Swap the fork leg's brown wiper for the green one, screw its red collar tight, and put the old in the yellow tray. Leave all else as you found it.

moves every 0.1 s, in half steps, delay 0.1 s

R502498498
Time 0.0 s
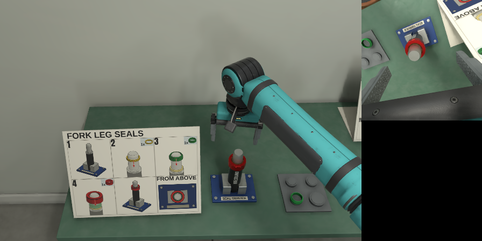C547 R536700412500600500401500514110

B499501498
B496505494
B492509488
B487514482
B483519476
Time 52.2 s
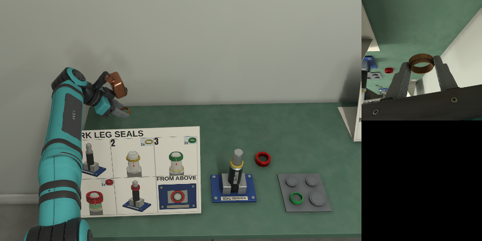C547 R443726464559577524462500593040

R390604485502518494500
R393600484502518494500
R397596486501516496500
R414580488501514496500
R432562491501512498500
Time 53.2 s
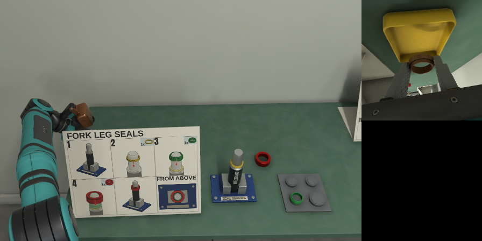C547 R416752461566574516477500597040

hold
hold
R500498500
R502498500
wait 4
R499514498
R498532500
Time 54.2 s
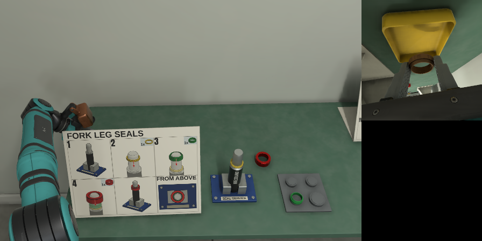C547 R416752461566574516477500597040

R498548500
R498554501
R498550501
R498540500
R499526498
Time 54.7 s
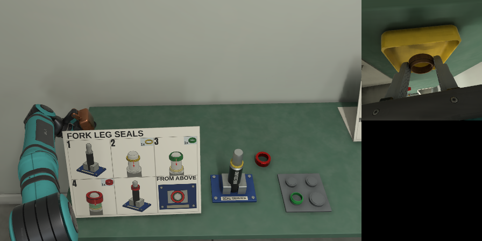C547 R416761461566573516477500597040

hold
hold
hold
hold
R500498500500500500515
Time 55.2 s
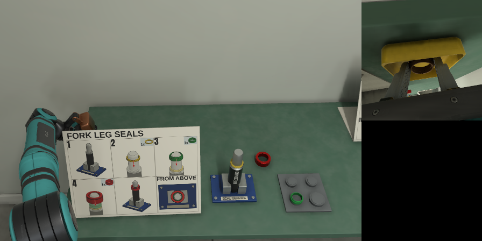C547 R415764461566573516477500597040

R500498500500500500510
hold
hold
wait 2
R499474498
R500448498500500500516
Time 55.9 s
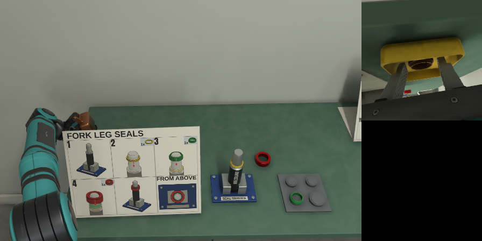C547 R415764461566574515477500597050

R512416503499498504500
R529396509498494510500
R554386517496490518500
R575382522494486525500
R587384522491484529500
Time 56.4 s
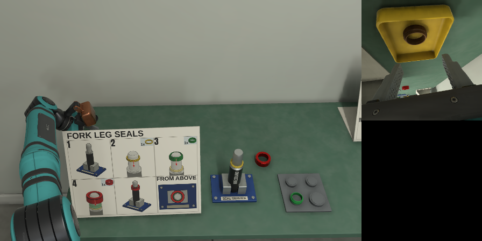C547 R420748463561577516474500597066

R593386524490484530500
R594384522491482531500
R593380524490482530500
R595380525489482530500
R595380525488482532500
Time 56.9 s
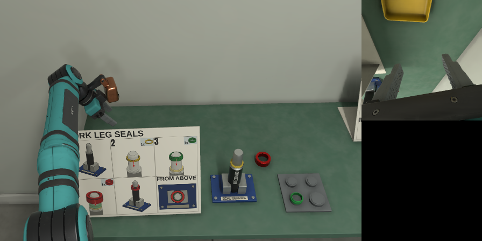C547 R438726468542589516464500593066

R595382526487482532500
R594382523487482531500
R599386519487482529500
R606392512484480528500
R616404502484478526500
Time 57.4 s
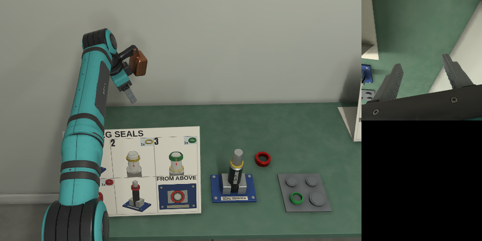C547 R456704473521597511453500588066

R626420492484474525500
R633440479485472521500
R640462464486468517500
R642486450488468514500
R640506438492466511500
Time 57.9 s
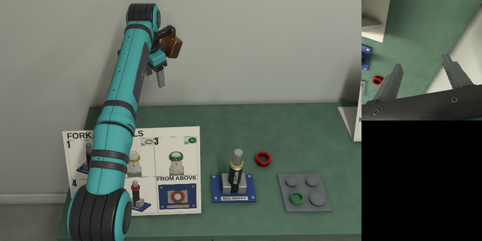C547 R481691471504600503438500578066

R636526428494466508500
R628542422496468504500
R623554417499468501500
R620562415499468499500
R618564414500468497500
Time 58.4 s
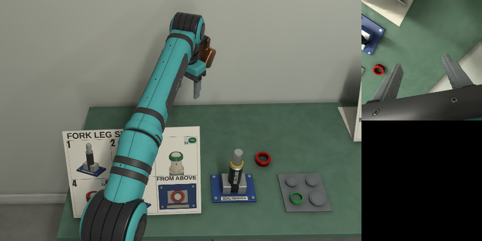C547 R507698457499600500422499563066

R617568416500468497500
R614566418500468500500
R615566420500470500500
R615564419499470498500
R616564419499470498500
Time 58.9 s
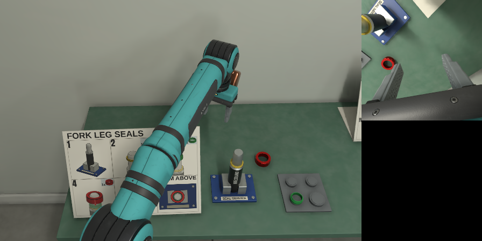C547 R530711442499600500411499545066

R616564418501468497500
R616566416501468497500
R616568416499468498500
R616570418499468498500
R618570417500468500500
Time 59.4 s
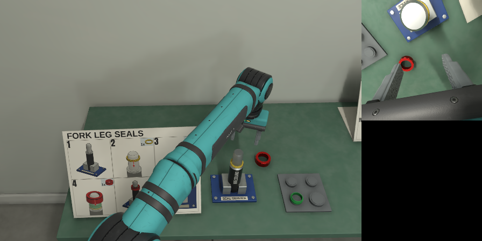C547 R552725426500600500403500525066

R620568416500468500500
R618568414500470500500
R617568416500470498500
R614570418500470498500
R611566421500470498500
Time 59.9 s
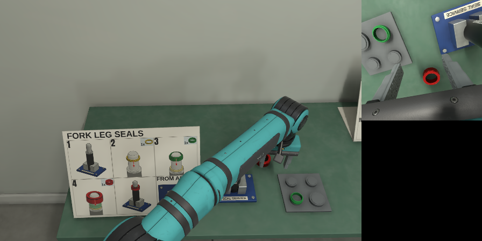C547 R575739411499600500400499504066

R592554434500476498500
R571542449500480498500
R542524468
hold
hold
